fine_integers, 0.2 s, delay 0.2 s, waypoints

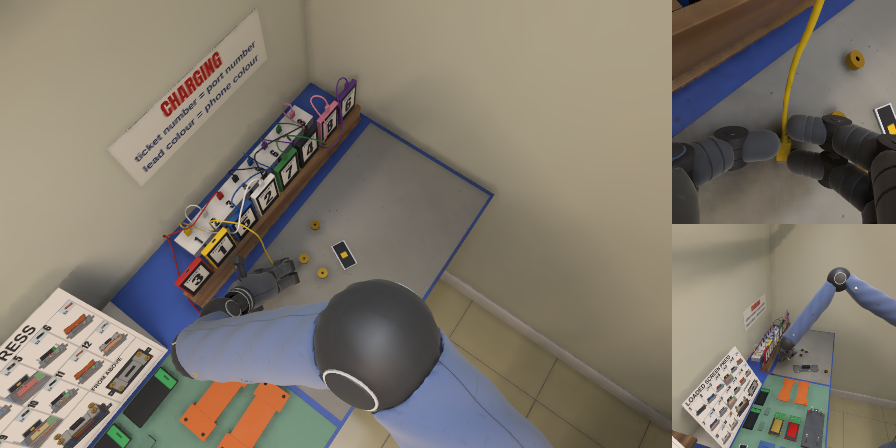R 508 -905 843, -38 -50 -78, -92 10 38, 4, tips 0 -15 159, 15 11 161, -15 13 160. Base. Camera 427 -610 1880, -8 -35 -94, -98 19 1
50803,-90455,84303,17549,-17361,1130,444,0,-1478,15873,1517,1090,16070,-1517,1341,16030,0,0,0

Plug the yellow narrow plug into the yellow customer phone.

50838,-90526,84274,17552,-17365,1130,210,0,-1628,15843,1517,355,15986,-1517,1344,15967,3,1,-1
